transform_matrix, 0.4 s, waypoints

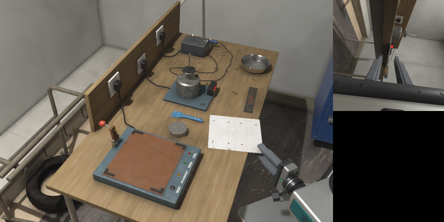R 407 0 1, 100 7 0, 0 0 100, 35. Camera -278 692 966, 70 -29 -65, -38 -93 1
matrix: -0.068 -0.001 0.998 0.407 0.998 -0.001 0.068 0.000 0.001 1.000 0.001 0.001; gripper: 0.035

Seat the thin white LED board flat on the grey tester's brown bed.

matrix: -0.551 0.000 0.835 0.431 0.835 0.005 0.551 -0.035 -0.004 1.000 -0.003 0.001
